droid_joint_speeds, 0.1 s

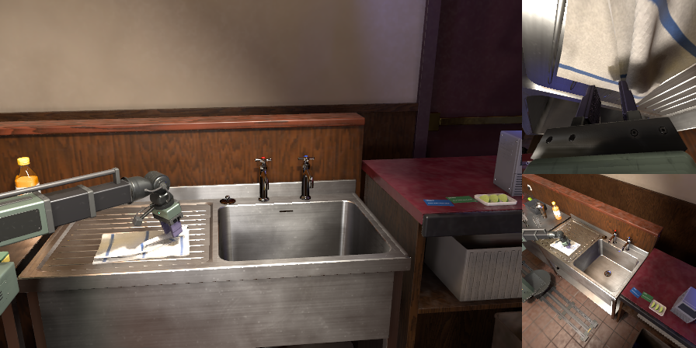R joints 52 97 98 2 -74 -5, 453 -502 340, 19 -19 -96, 73 68 0, 31. Torso joints 664. Base. Camera -963 -677 966, 95 -8 -30, -9 -100 -1

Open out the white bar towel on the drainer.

[0.00, -0.001, 0.000, 0.00, 0.00, 0.00, 0.67, -0.101, 0.000, 0.000, 0.00]
